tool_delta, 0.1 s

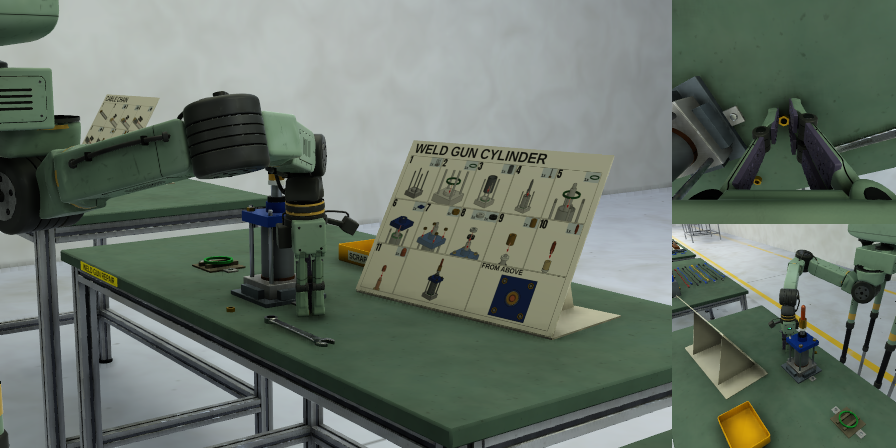R -46 389 1531, 3 100 7, 19 6 -98, 13. Base. Camera 408, 0 17 99, 100 0 0

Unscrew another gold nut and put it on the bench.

R500500500500500500496 B500500500
